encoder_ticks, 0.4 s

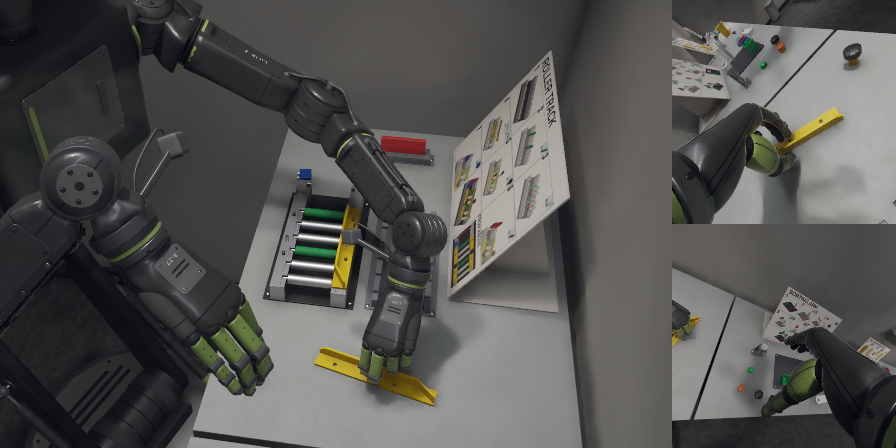R joints 82 49 -48 112 -114 104 -131, 487 -230 373, 0 0 -100, 100 0 0, 96, tips 15 -12 123, 21 106 124, 4 106 125, -13 107 122, -28 104 102. L joints 61 19 -70 56 95 -62 -62, 558 57 29, -1 0 -100, -10 100 0, 25, tips 15 -27 124, 24 -67 125, 6 -67 126, -10 -40 66, -22 -39 60. Torso joints 459. Base. Camera 807 -580 991, -33 64 -70, 88 47 1
2978,2609,1503,3328,746,3232,563,96,15,-12,123,21,106,124,4,106,125,-13,107,122,-28,104,102,2740,2269,1256,2681,3124,1347,1346,25,15,-27,124,24,-67,125,6,-67,126,-10,-40,66,-22,-39,60,459,0,0,2048

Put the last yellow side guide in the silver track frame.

2978,2609,1503,3328,746,3232,563,96,15,-12,123,21,106,124,4,106,125,-13,107,122,-28,104,102,2733,2262,1258,2667,3123,1353,1333,25,15,-27,124,23,-67,125,6,-67,126,-10,-40,66,-22,-39,59,459,0,0,2048
